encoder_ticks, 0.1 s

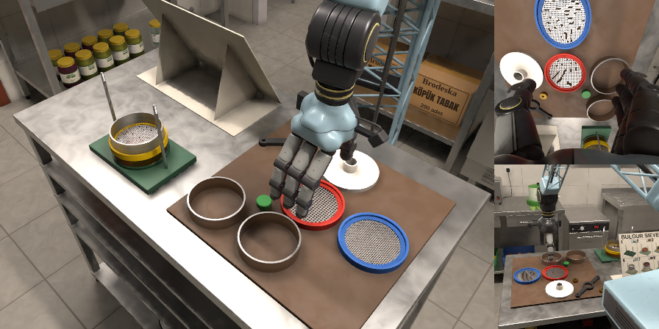R joints -27 51 -17 89 19 43 13, 783 194 151, 1 -1 -100, 98 -20 1, 151, tips 0 -88 176, 30 86 178, 0 86 178, -30 86 178. Torso joints 667. Base. Camera 1326 393 718, -60 -40 -69, -55 84 -1
1746,2632,1856,3056,2260,2533,2198,151,0,-88,176,30,86,178,0,86,178,-30,86,178,667,0,0,2048

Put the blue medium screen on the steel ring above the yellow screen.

1702,2659,1852,3034,2277,2526,2273,151,0,-89,176,30,86,178,0,86,178,-30,85,178,667,0,0,2048
